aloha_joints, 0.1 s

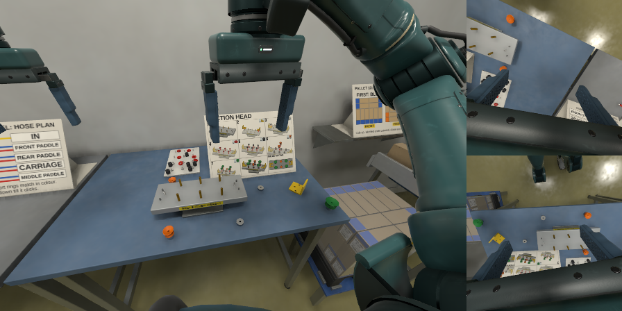R joints 120 37 -71 107 -53 115 -98, 322 -139 1250, 0 0 -100, 0 100 0, 110. L joints 118 33 -88 65 -75 115 -143, 517 234 1237, 0 0 -100, 0 100 0, 110. Torso joints 410. Base. Head -20 34. Camera 111 -31 1356, 78 -28 -56, -34 -94 0
[2.054, 0.571, -1.528, 1.141, -1.308, 2.010, -2.502, 1.00, 2.087, 0.646, -1.240, 1.862, -0.932, 2.010, -1.706, 1.00, 0.410, 0.000, 0.000, 0.000, -0.352, 0.600]

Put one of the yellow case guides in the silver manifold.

[2.051, 0.565, -1.530, 1.129, -1.310, 2.009, -2.510, 1.00, 2.084, 0.644, -1.243, 1.855, -0.937, 2.011, -1.711, 1.00, 0.410, 0.019, 0.011, -0.049, -0.352, 0.601]
